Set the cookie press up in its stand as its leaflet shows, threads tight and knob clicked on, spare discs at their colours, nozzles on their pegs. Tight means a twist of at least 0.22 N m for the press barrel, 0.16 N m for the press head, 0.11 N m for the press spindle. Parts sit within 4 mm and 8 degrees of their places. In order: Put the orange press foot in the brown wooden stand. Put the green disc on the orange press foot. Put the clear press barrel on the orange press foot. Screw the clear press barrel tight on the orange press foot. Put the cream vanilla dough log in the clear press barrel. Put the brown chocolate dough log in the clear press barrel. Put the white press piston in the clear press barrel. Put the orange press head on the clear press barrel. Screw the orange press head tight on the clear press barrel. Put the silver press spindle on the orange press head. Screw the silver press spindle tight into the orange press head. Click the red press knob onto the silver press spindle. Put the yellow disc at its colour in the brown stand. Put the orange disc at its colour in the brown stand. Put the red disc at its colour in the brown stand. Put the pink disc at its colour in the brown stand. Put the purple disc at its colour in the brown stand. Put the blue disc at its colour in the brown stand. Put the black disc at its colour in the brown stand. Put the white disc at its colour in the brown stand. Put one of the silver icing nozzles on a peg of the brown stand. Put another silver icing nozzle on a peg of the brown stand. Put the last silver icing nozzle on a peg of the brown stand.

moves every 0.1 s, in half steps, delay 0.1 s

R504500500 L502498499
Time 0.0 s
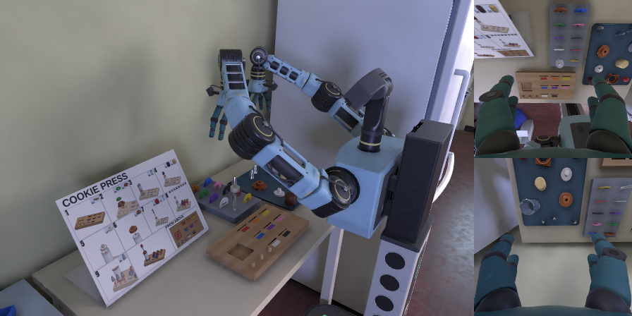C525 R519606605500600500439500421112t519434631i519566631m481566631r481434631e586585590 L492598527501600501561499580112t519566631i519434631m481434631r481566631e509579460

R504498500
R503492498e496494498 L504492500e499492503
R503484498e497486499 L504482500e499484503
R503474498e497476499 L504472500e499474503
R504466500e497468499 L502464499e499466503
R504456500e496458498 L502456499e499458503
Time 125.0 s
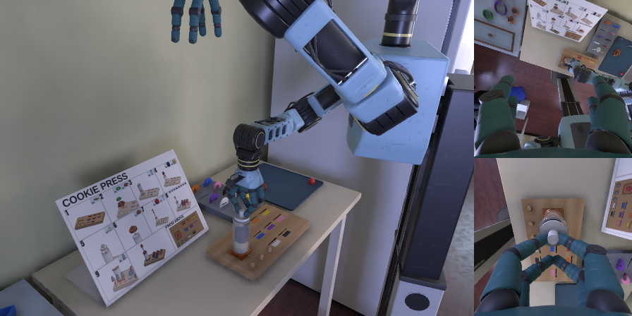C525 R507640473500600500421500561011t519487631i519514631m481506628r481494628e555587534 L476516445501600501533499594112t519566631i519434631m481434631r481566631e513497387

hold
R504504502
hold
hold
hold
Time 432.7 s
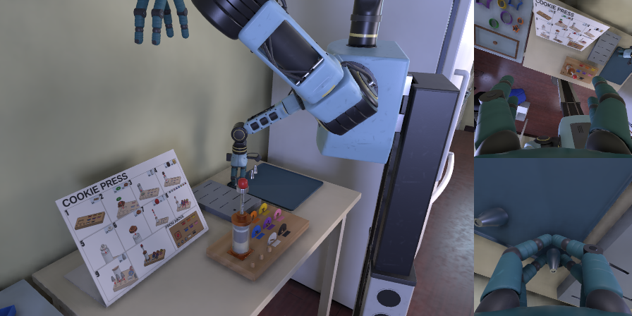C525 R503678587500600500487500401000t519492628i519505627m481517630r481484630e564579572 L458517444501600501531499595112t519566631i519434631m481434631r481566631e496498387

R513458483
R525448461
R538448436e545462533
R547452409499508498500
R549456389499516498500
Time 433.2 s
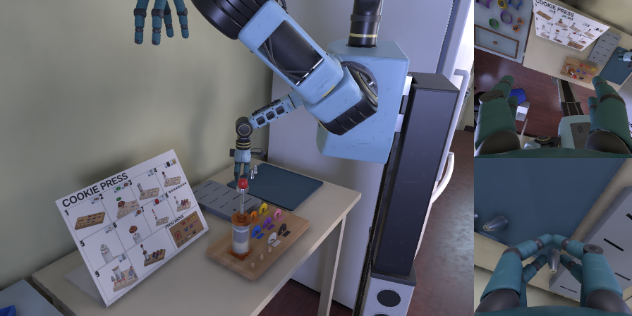C525 R507669580500600501487501401000t519492628i519505627m481517630r481484630e571574577 L458517444501600501531499595112t519566631i519434631m481434631r481566631e496498387

R547458376497524499500
R542460372497528499500
R539464370497532499500
R537470371499534498500
R539476370499536498500
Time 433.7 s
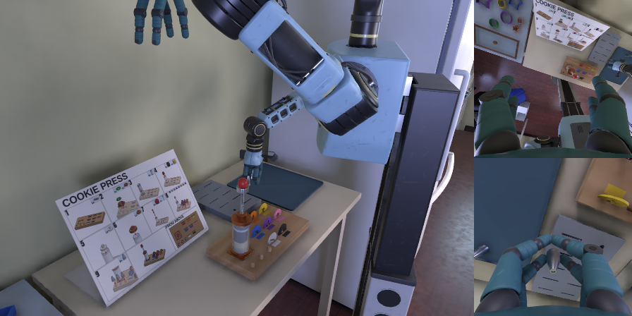C525 R517661553500600501468501405000t519492628i519505627m481517630r481484630e579570580 L458517444501600501531499595112t519566631i519434631m481434631r481566631e496498387

R540480369499536498500
R536478366498534501500
R533478364498530501500
R530480363498524501500
R531486365499520498500
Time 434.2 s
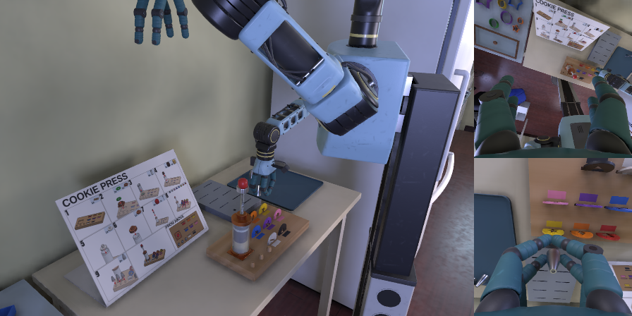C525 R524656524500600501445501417000t519492628i519505627m481517630r481484630e577578576 L458517444501600501531499595112t519566631i519434631m481434631r481566631e496498387

R528490367
R523492370
R519494368
R516498367e450558413
R513506369
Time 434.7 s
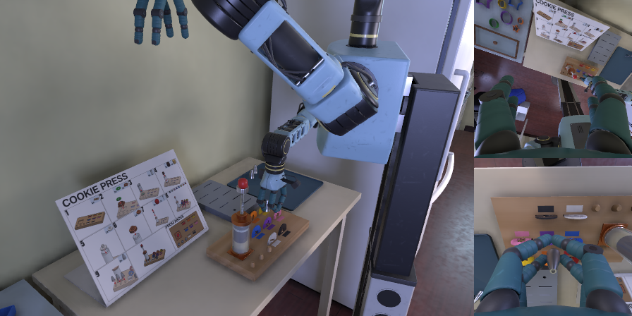C525 R529654495501600501439501421000t519492628i519505627m481517630r481484630e569592562 L458517444501600501531499595112t519566631i519434631m481434631r481566631e496498387

R509516374498500501500
R503528392
R500538413
R500542443
R500540469
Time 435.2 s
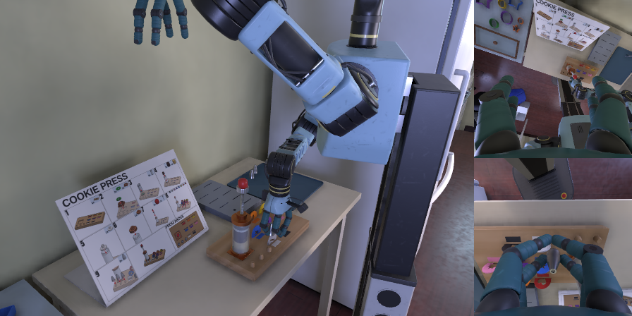C525 R530660470501600501439501421000t519492628i519505627m481517630r481484630e561602542 L458517444501600501531499595112t519566631i519434631m481434631r481566631e496498387

R501528487
R500516496
hold
hold
hold
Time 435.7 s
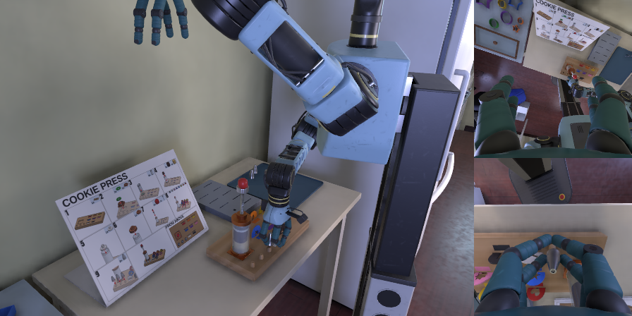C525 R530665467501600500439501421000t519492628i519505627m481517630r481484630e561603537 L458517444501600501531499595112t519566631i519434631m481434631r481566631e496498387

R503498501
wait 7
R502500503
hold
hold
R503500501
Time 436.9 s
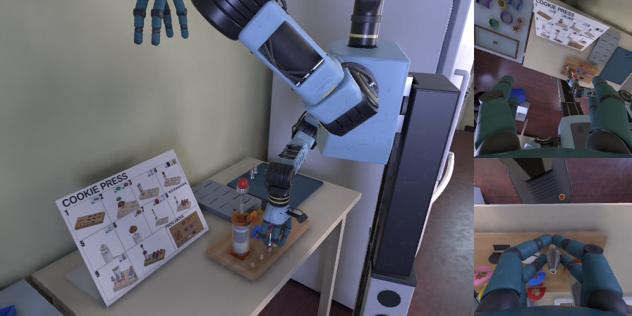C525 R530665468500600500439500421000t519492628i519505627m481517630r481484630e561603538 L458517444501600501531499595112t519566631i519434631m481434631r481566631e496498387

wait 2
R501508502
R498516504
R498524504
R499526503
R501526502
